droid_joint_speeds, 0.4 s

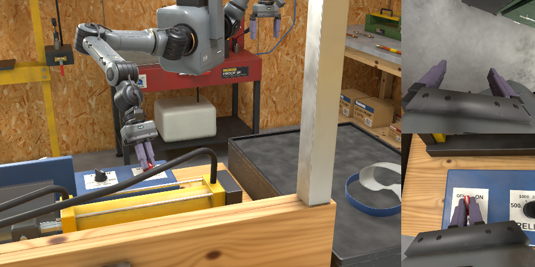R joints 68 123 -83 99 -42 2 -76, 272 -780 968, 48 -30 -82, -53 -85 0, 12. L joints 153 16 -105 113 -61 56 -25, 320 6 1210, 0 -5 -100, -64 -76 4, 94. Torso joints 439. Base. Camera 1020 -1823 1581, -45 81 -38, 88 47 -2

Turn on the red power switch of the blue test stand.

[0.01, -0.09, 0.10, 0.15, -0.28, -0.54, 0.77, 1.00, 0.00, 0.00, 0.00, 0.00, 0.00, 0.00, 0.00, 0.00, 0.000, 0.000, 0.000, 0.000]
